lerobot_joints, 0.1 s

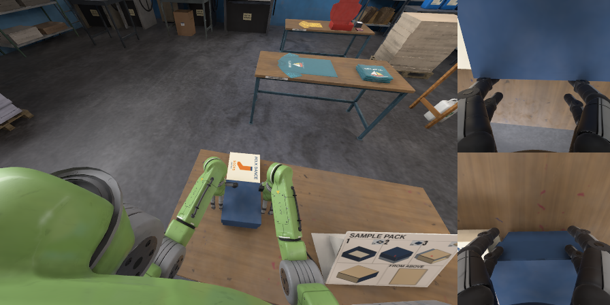R joints -20 -13 38 83 129 138 -43, 426 -69 105, 0 2 -100, -98 -19 0, 112, tips 18 -64 147, 18 64 147, -18 64 147, -18 -64 146. L joints -7 -48 79 65 41 -119 58, 380 158 107, 0 -2 -100, -98 -19 0, 112, tips 18 64 147, 18 -64 147, -18 -63 147, -18 64 147. Torso joints 833. Base. Camera 104 23 852, 58 18 -79, 30 -96 0
{"right_j1.pos": -19.6, "right_j2.pos": -13.1, "right_j3.pos": 37.7, "right_j4.pos": 83.3, "right_j5.pos": 129.0, "right_j6.pos": 137.6, "right_j7.pos": -43.3, "right_grip.pos": 89, "right_thumb_x.pos": 18.4, "right_thumb_y.pos": -64.4, "right_thumb_z.pos": 146.6, "right_index_x.pos": 18.4, "right_index_y.pos": 63.7, "right_index_z.pos": 146.8, "right_middle_x.pos": -18.4, "right_middle_y.pos": 64.0, "right_middle_z.pos": 146.6, "right_ring_x.pos": -18.4, "right_ring_y.pos": -63.8, "right_ring_z.pos": 146.3, "left_j1.pos": -6.8, "left_j2.pos": -47.8, "left_j3.pos": 78.9, "left_j4.pos": 65.3, "left_j5.pos": 41.1, "left_j6.pos": -118.6, "left_j7.pos": 58.2, "left_grip.pos": 89, "left_thumb_x.pos": 18.2, "left_thumb_y.pos": 64.1, "left_thumb_z.pos": 146.7, "left_index_x.pos": 18.4, "left_index_y.pos": -63.9, "left_index_z.pos": 146.6, "left_middle_x.pos": -18.4, "left_middle_y.pos": -63.4, "left_middle_z.pos": 146.8, "left_ring_x.pos": -18.4, "left_ring_y.pos": 63.8, "left_ring_z.pos": 146.9, "t1.pos": 832.6, "forward.pos": 0.0, "left.pos": 0.0, "turn_left.pos": 0.0}

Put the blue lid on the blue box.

{"right_j1.pos": -20.0, "right_j2.pos": -12.9, "right_j3.pos": 37.2, "right_j4.pos": 83.6, "right_j5.pos": 129.7, "right_j6.pos": 137.1, "right_j7.pos": -42.4, "right_grip.pos": 89, "right_thumb_x.pos": 18.4, "right_thumb_y.pos": -64.3, "right_thumb_z.pos": 146.7, "right_index_x.pos": 18.4, "right_index_y.pos": 64.0, "right_index_z.pos": 146.7, "right_middle_x.pos": -18.4, "right_middle_y.pos": 63.6, "right_middle_z.pos": 146.5, "right_ring_x.pos": -18.4, "right_ring_y.pos": -64.2, "right_ring_z.pos": 146.1, "left_j1.pos": -7.3, "left_j2.pos": -47.4, "left_j3.pos": 78.6, "left_j4.pos": 65.0, "left_j5.pos": 41.3, "left_j6.pos": -118.0, "left_j7.pos": 58.3, "left_grip.pos": 89, "left_thumb_x.pos": 20.2, "left_thumb_y.pos": 65.0, "left_thumb_z.pos": 146.5, "left_index_x.pos": 18.4, "left_index_y.pos": -63.9, "left_index_z.pos": 145.6, "left_middle_x.pos": -18.4, "left_middle_y.pos": -63.8, "left_middle_z.pos": 146.7, "left_ring_x.pos": -18.4, "left_ring_y.pos": 64.1, "left_ring_z.pos": 146.8, "t1.pos": 832.7, "forward.pos": 0.0, "left.pos": 0.0, "turn_left.pos": 0.0}
